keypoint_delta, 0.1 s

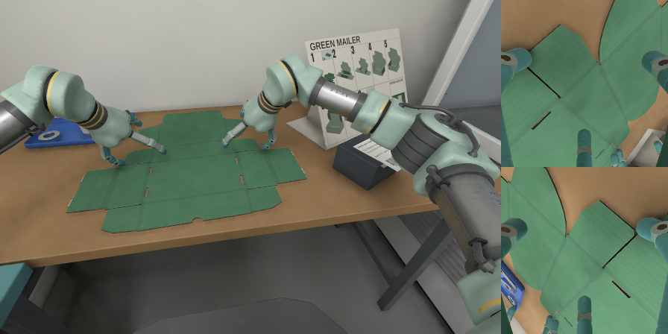R -14 353 589, -38 82 44, 10 50 -86, 121, tips 0 -70 146, 58 31 147, -60 35 146. L -296 354 533, 18 82 54, -24 -50 83, 122, tips 0 70 147, 60 -30 147, -60 -35 146. Base. Camera 401, 0 63 78, 100 0 0

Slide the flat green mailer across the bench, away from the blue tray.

R523503473500499502498502493i503507499m500500499 L524503472499500504503502496i501491499m500500500 B500500500
